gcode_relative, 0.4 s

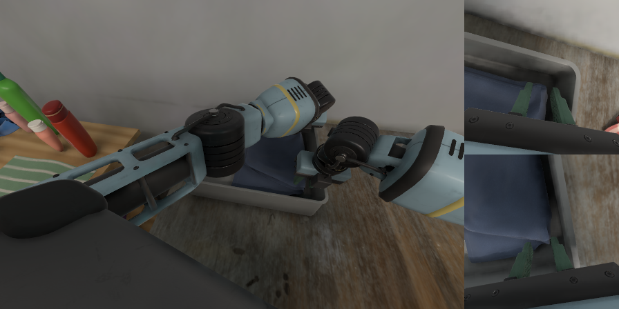R 537 -31 828, 18 14 -97, 25 -96 -9, 33. L 768 30 826, 50 5 -86, 25 -96 9, 33. Base. Head 26 49. Camera 201 33 1258, 59 29 -75, 43 -90 0

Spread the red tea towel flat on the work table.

T1 G91 G1 X1.2 Y-3.4 Z49.7 A-0.3 B0.1 C0.0 S32.7
T2 G91 G1 X-20.7 Y8.9 Z54.4 A0.2 B0.2 C0.0 S32.7
